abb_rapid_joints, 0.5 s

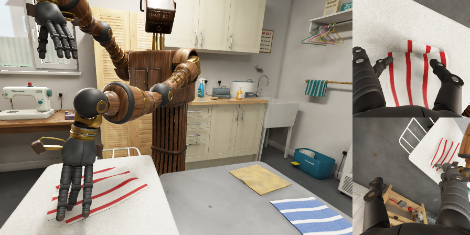R joints 111 -21 3 8 -113 -67, 676 14 1267, 0 0 -100, 0 100 0, 126, tips 0 -75 145, 23 74 147, 0 74 147, -23 74 147. L joints 65 4 33 10 -82 59, 813 249 918, 27 -13 -95, -46 -89 -1, 81, tips 0 51 145, 23 -98 133, 0 -48 146, -23 -102 129. Torso joints 738. Camera 1037 668 1220, -86 -45 -24, -47 88 3
T_ROB_R: MoveAbsJ [110.8,-21.0,3.2,7.9,-112.5,-67.2], vmax, fine, tool0;
T_ROB_R: g_MoveTo 126.1;
T_ROB_R: Set_thumb [0.0,-75.3,145.1];
T_ROB_R: Set_index [23.0,73.6,146.7];
T_ROB_R: Set_middle [0.0,73.6,146.7];
T_ROB_R: Set_ring [-23.0,73.6,146.7];
T_ROB_L: MoveAbsJ [64.7,3.7,32.9,10.0,-82.3,59.2], vmax, fine, tool0;
T_ROB_L: g_MoveTo 81.3;
T_ROB_L: Set_thumb [0.0,51.2,144.7];
T_ROB_L: Set_index [23.0,-97.9,133.2];
T_ROB_L: Set_middle [0.0,-47.8,146.2];
T_ROB_L: Set_ring [-23.0,-102.5,129.2];
Set_torso [738.4];

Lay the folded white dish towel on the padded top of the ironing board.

T_ROB_R: MoveAbsJ [111.1,-21.0,2.7,8.0,-112.3,-67.2], vmax, fine, tool0;
T_ROB_L: MoveAbsJ [61.5,1.9,44.2,3.9,-91.6,78.5], vmax, fine, tool0;
T_ROB_L: g_MoveTo 78.9;
T_ROB_L: Set_thumb [0.0,49.5,144.9];
T_ROB_L: Set_index [23.0,-101.8,129.4];
T_ROB_L: Set_middle [0.0,-47.7,146.3];
T_ROB_L: Set_ring [-23.0,-102.5,128.2];
